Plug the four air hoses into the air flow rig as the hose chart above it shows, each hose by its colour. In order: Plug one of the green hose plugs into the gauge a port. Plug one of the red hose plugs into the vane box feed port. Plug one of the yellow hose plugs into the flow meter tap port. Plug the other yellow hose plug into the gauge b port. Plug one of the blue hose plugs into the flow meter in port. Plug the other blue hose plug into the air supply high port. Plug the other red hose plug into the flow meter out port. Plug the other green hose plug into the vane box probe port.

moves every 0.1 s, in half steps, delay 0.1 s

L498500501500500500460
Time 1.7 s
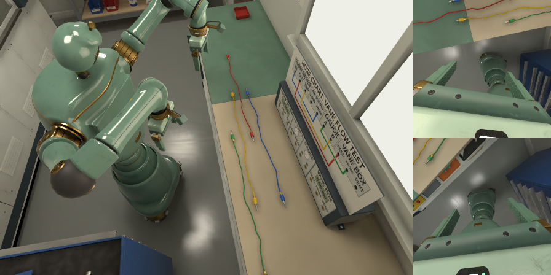C558 R452669361498600501475500403110e414617301 L483660448499600499474499404110e449621510

L499504503500496496460
L503510505499490489460
R498498501 L504534516498484485468
L506568531500480479500
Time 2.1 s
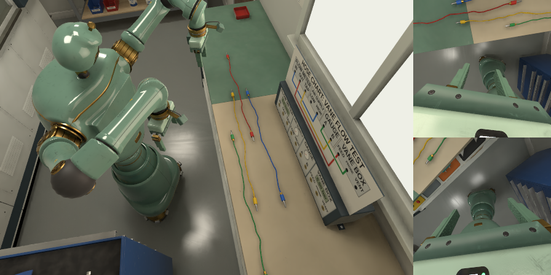C558 R452669361498600501475500403110e414617301 L484664450506600499480500402038e447624513

L508588543499480478500
L509594548498480480500
L508596546499482482500
L508596546499484482500
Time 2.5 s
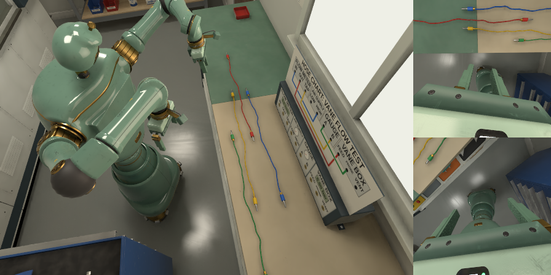C558 R452669361498600501475500403110e414617301 L486681458519598500493501400038e444635522

L508596546499484482500
L509594548498482480500
L507586544498482480500
L505572538499484482500
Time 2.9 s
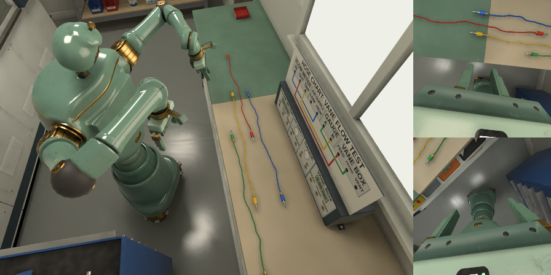C558 R452669361498600501475500403110e414617301 L488702468532595502506500400038e436648530

L504552528500486484500
L504534519500490488500
L501518511501494493500
hold
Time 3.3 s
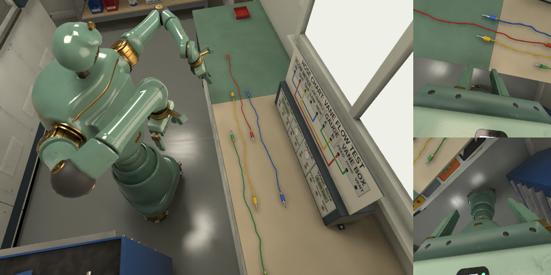C558 R452669361498600501475500403110e414617301 L489712473541591505515499401038e431654533

hold
hold
R498500501
R497502506503502501500 L500500500
R497504515508504502500e502504499
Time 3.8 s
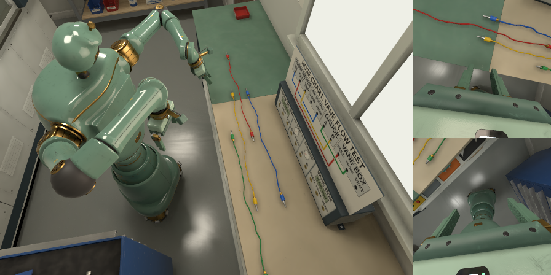C558 R452669362498600501474501403110e415617301 L489712474542591506516499401038e430654534

R496506525514506504500e502504499
R494506538520510507500e504506500
R491508549526514510500e509512500
R489506561532518512500e512516500
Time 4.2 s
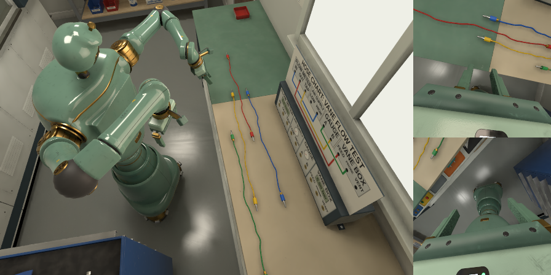C558 R451671368494599513469510406110e415618301 L489712474542591506516499401038e430655534

R487502571537524516500e511518499
R488496580542528522500e514522501
R488486589548534528500e512524498
R492474596552542535500e512524498
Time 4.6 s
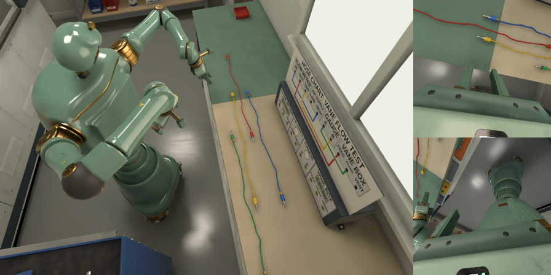C558 R449671384486590541449529419110e418622301 L489712474542591506516499401038e430654533

R498462598554548543500e514530497
R508450596556554551500e516530500
R522440591558560562500e517538497
R540432579558566571500e514538497
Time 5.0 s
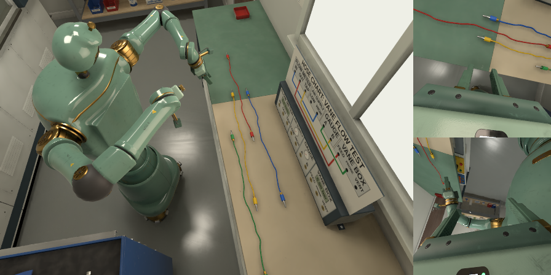C558 R450662405483561577415530457110e421627302 L489712473542591506516499401038e430654534

R559430563558568578500e516542496
R578436545556570588500e515542498
R597448526556572595500e512540498
R613468505554574600500
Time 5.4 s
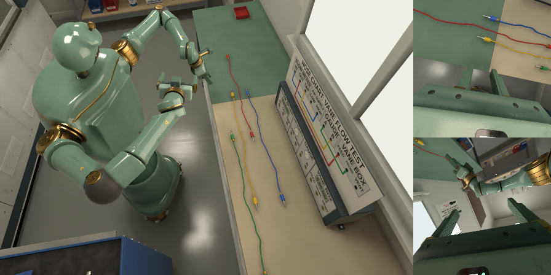C558 R464647418505520598403479509110e424634302 L489712473542591506516499401038e430654534

R620494485552574604500
R613518476552570608500
R590540477551564611500
R567562481549560612500e517552513
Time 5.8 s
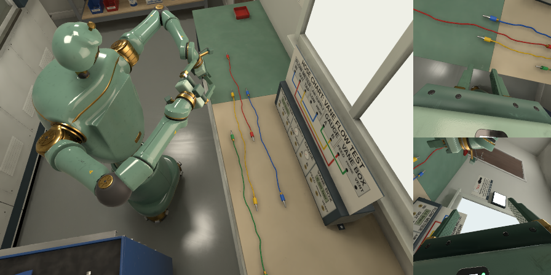C558 R490647415547504588459413526110e427642303 L489713473542591506516499401038e430654534

R547584481544556611500e516552516
R525602479538554607500e514552517
R503610477530552602500e511548512
R482614480523548597500e511544515
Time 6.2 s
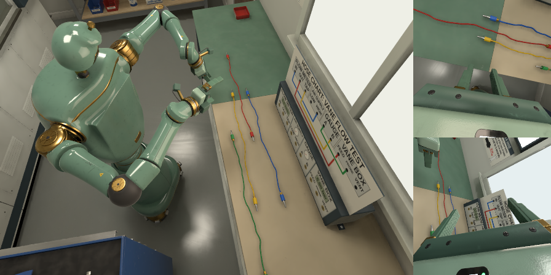C558 R499666410567527569541409496110e430652306 L489713474542591506516499401038e430654533

R462612482517544591500e508540514
R448602486510538584500e506536515
R439594486504534576500e505534518
R435580486499530567500e503528514
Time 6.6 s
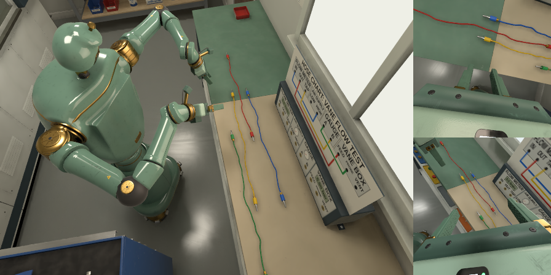C558 R491690406557562554582453467110e432662308 L489712473542591506516499401038e430655534

R431568488497526559500e502526512
R435554491496520550500e503520510
R444542490494516542500e503518510
R451530491494512533500e502516508
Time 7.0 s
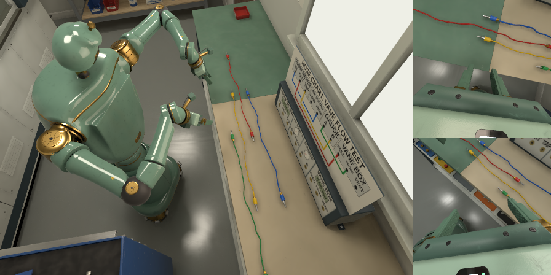C558 R477704403536582545587487452110e432667310 L489713474542591506516499401038e430654533

R462522494493508525500e500512504
R472514495495506516500e501508506
R485508497497504511500e500504504
hold
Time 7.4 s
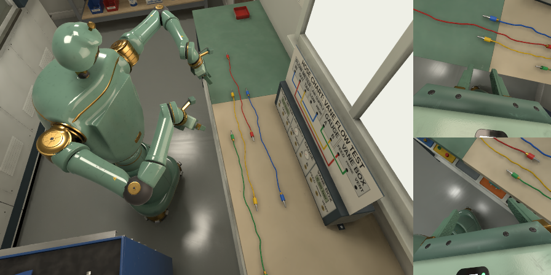C558 R469709402524589539585501447110e432671312 L489712474542591506516499401038e430654534

R498500501
hold
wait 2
B501499501
B503498501
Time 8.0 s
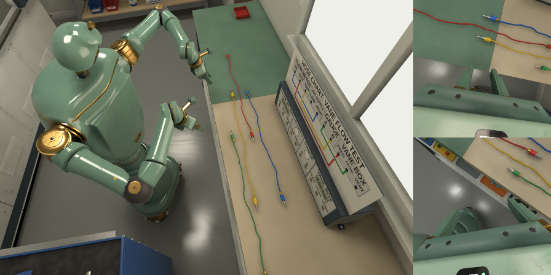C558 R469709402524589539585501447110e433671312 L489713474542591506516499401038e430654533

B506498502
B508497504
B511495505
B513494506
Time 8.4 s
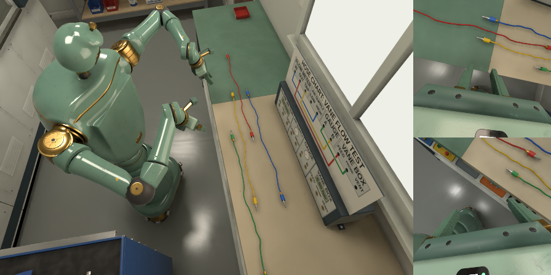C558 R471709401524589539585501447110e435670311 L491713473542591506516499401038e431654532

B515493507
B517492508
B519491508
B521490509
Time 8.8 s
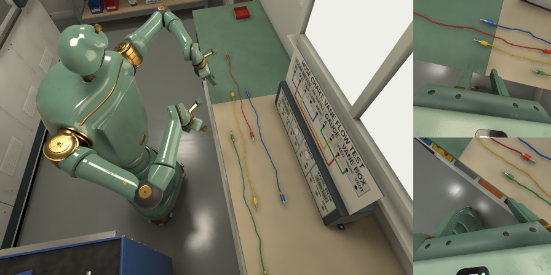C558 R476709399523589540586501449110e442670308 L495712471542591507518499402038e434654529

B523490510
B525489511
B526488511
B527487512
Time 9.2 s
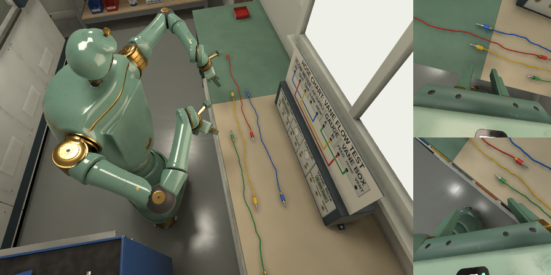C558 R486709395521589541588501452110e457670302 L502713468541591508522499402038e440654523

R499498498 B528487513
B529487513
B529487513
B530487513
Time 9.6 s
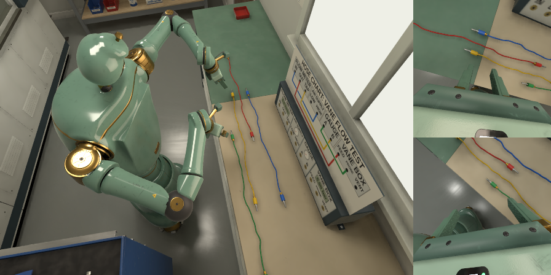C558 R497709391520589541589501455110e471670297 L510712464541591510525499403038e446654517

B530487513
B530486513
B530486514
B530487513
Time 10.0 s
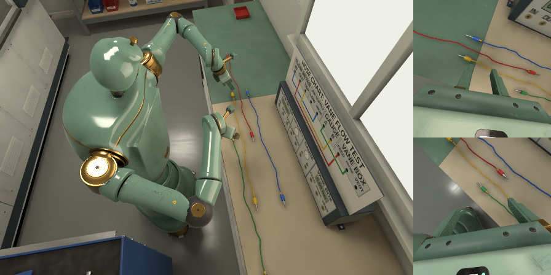C558 R507709387518589542591501458110e483670294 L518713461541591511529499404038e451654513

B529487513
B528487513
B527488512
B526488511
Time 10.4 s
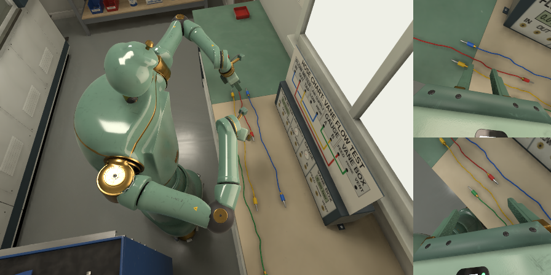C558 R518709384517589543593501462110e498670290 L526713459540591513532499405038e458654508

B524489511
B523490510
B522490509
B519491509
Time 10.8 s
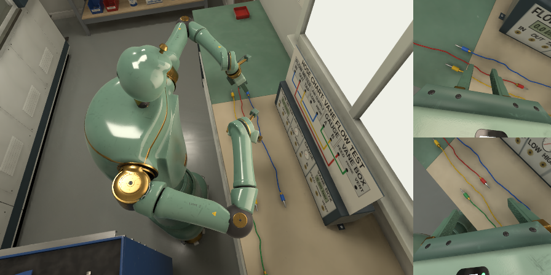C558 R528709382515589543594501465110e510670287 L533712457540591514536499407038e463654503

B517492508
B515493507
B513494506
B511495505
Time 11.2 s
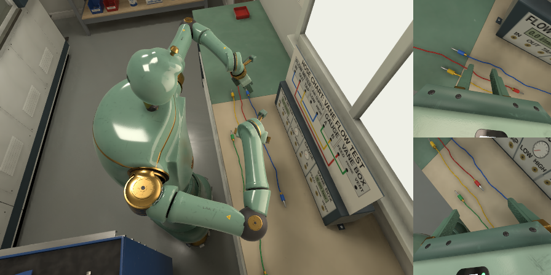C558 R535709380514589544595501467110e520670285 L538712455539591515538499407038e467654500

B509496503
B506497502
B503498502
hold
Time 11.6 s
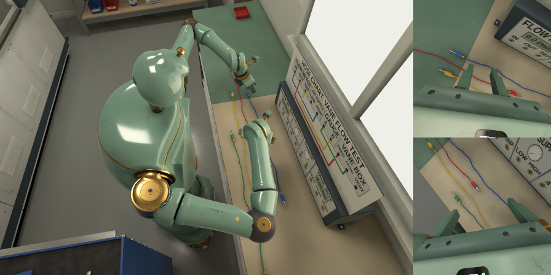C558 R539709380514589544595501469110e525670284 L541713454539591516539499408038e470654499

hold
hold
R488506511500492500460
R474516526502484499460
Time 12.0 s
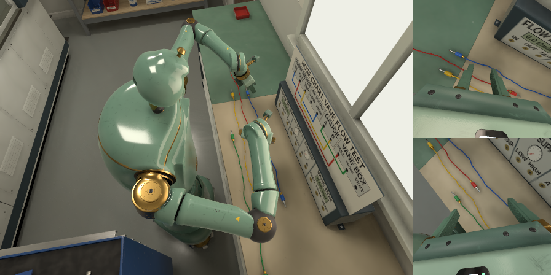C558 R538709380513589544595501469110e525671285 L541712454539591516539499408038e470654499

R456528543502478499460
R444538555502474499460
R438546558502474499468
R442548556502474499500
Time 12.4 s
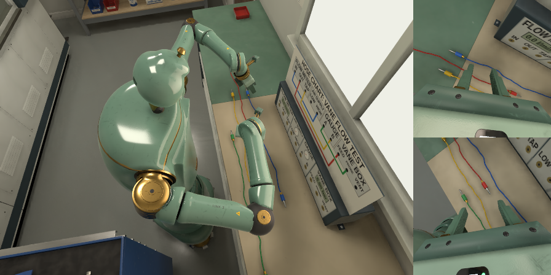C558 R530715388507588546599501484055e525676291 L541712454539591516539499408038e470654499

R446554551502474499500
R451558548502472499500
R463558537502474499500
R474554524502480499500
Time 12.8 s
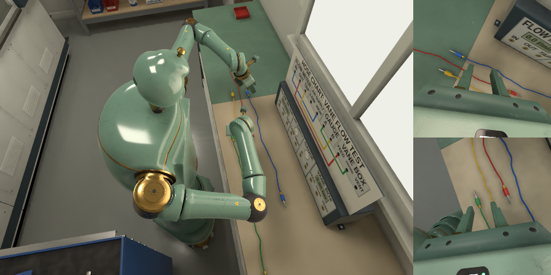C558 R518728401497588547600500506038e522687303 L541712454539591516539499408038e470654499

R484544512502488499500
R491530505502494499500
R498518501
R500508500
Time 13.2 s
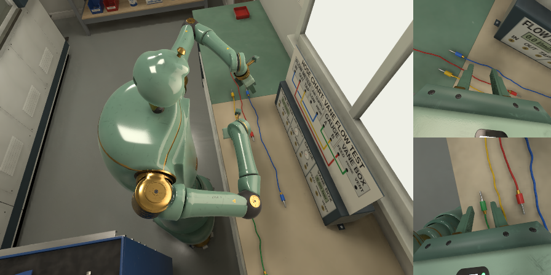C558 R515737404493588548599500514038e519691305 L541712454539591516539499408038e470654499

hold
hold
hold
hold
R499522503500498500500
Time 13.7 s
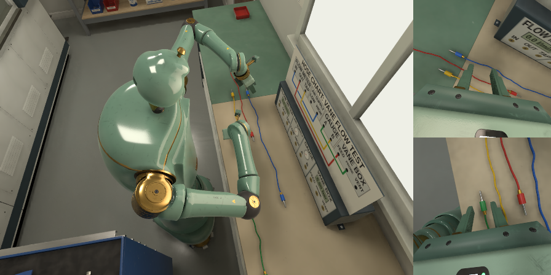C558 R515737404494588548599499514038e519692305 L541712454539591516539499408038e470654499

R500542504
R500542504500498500500
R501528502
R497514499
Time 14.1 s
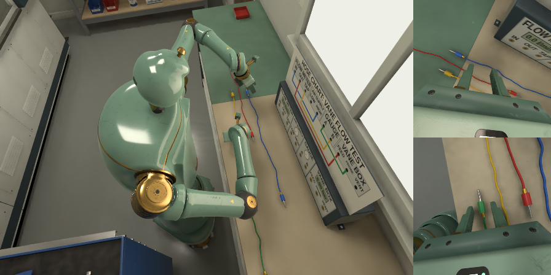C558 R516745405493588548599500516038e517695306 L541713454539591516539499408038e470654499

hold
hold
R500500500
R500500500500500500462
hold
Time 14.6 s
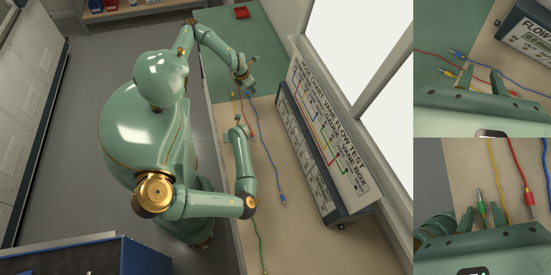C558 R515746405493588548599499516038e516696305 L541712454539591516539499408038e470654499

hold
hold
R500496500
R503484498500506500500
R508470493500512500500
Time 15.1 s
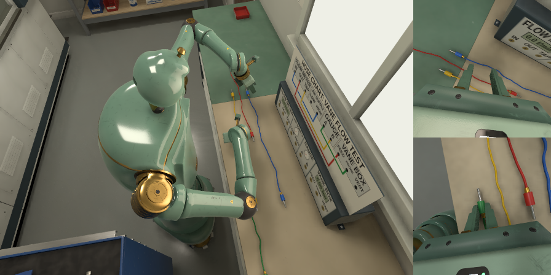C558 R515746405493588548599500516014e517696306 L541712454539591516539499408038e470654499

R516466488500522500500
R522468485500532500500
R527472483500538500500
R534476479500538500500e503494485
